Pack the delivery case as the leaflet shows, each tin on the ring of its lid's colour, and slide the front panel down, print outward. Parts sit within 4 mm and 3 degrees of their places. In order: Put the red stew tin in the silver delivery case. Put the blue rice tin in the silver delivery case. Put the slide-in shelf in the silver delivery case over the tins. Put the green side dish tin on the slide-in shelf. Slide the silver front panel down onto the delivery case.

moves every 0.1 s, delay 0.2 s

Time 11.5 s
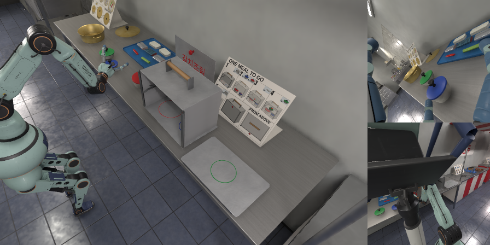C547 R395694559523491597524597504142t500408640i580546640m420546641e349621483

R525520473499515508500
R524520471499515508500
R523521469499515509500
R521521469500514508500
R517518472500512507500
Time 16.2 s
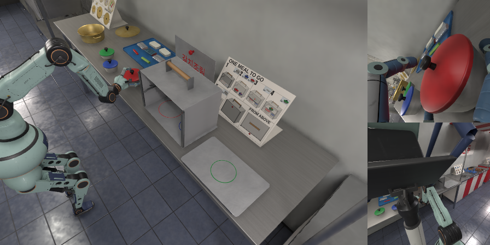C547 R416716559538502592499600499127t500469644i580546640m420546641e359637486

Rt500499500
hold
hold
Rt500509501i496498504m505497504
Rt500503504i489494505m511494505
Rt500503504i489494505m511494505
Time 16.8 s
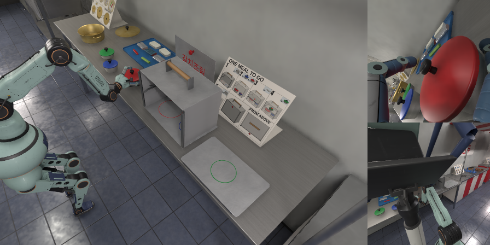C547 R417716560538502592499600499127t500469644i580546640m420546641e359637486

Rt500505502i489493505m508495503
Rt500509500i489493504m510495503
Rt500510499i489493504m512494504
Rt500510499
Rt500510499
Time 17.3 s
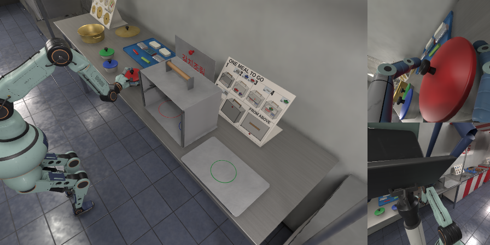C547 R417716560538502592498600499109t500478648i572542644m429540645e359637486

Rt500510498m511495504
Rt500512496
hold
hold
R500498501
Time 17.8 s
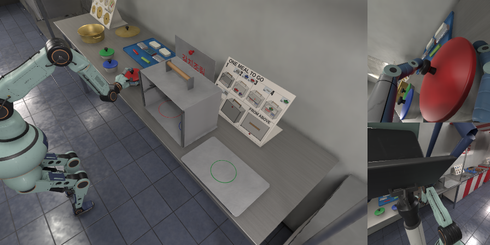C547 R417716560538501592499600499108t500481649i572542644m429541645e359637486

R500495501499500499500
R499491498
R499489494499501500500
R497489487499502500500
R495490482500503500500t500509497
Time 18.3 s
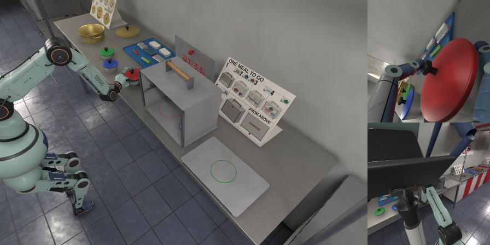C547 R417714560538501592499600499107t500484648i573543643m429543645e358634485

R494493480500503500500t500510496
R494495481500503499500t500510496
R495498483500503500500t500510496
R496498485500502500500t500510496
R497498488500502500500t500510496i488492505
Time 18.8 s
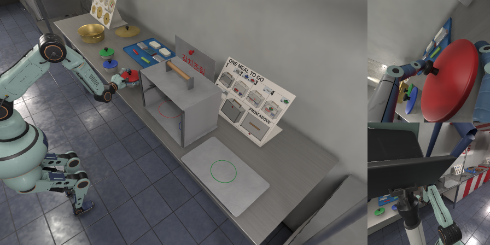C547 R414711550544502590499600498106t500486648i573544643m429544644e356629481

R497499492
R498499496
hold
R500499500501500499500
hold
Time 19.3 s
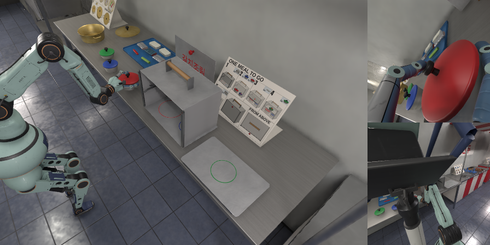C547 R413710546546502589499600498106t500487648i573544643m428544644e356627480

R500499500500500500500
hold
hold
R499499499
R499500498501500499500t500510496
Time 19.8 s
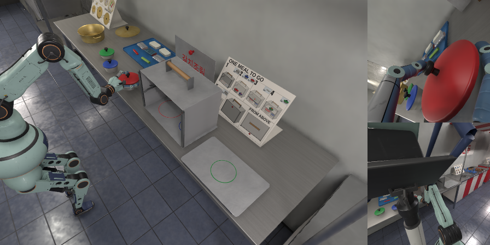C547 R413710546546502589499600498106t500487648i573544643m428544644e356628480

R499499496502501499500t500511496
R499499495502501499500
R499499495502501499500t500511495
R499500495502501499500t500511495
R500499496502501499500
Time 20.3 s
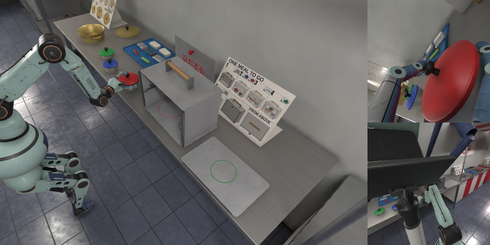C547 R413711544547499588501600501106t500488649i574545643m428544644e357629480

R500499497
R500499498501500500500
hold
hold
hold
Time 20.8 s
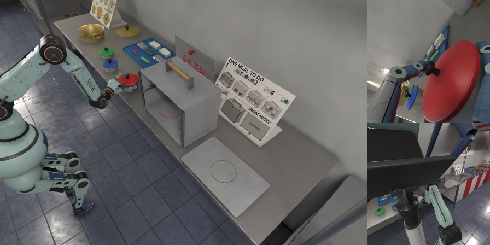C547 R413711543547497588501600503105t500488649i574545643m428544644e358630480

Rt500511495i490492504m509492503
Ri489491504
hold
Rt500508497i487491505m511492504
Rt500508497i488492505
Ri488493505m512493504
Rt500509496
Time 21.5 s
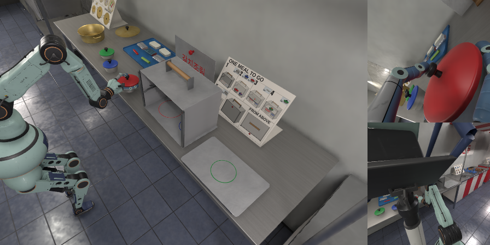C547 R413711543547497588501600503104t500493648i574544642m426544643e358630480

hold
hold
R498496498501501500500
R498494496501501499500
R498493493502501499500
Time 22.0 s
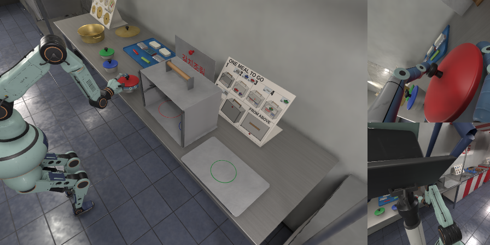C547 R412710542548496588501600504103t500494648i574546642m427545642e358630480

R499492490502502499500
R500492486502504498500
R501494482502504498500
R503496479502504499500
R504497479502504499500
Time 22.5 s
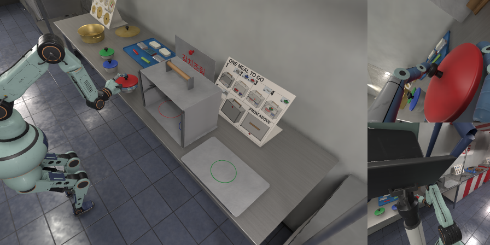C547 R412707536552492585504600507103t500494648i574546642m426545642e357628477

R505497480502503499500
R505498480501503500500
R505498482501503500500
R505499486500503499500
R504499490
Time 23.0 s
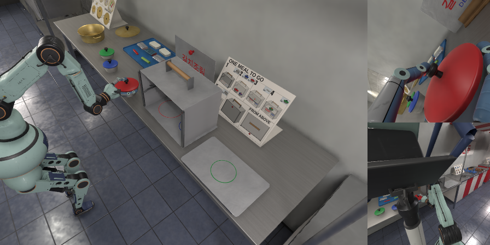C547 R415706525557490581505599509103t500494648i574546642m427545642e359628472

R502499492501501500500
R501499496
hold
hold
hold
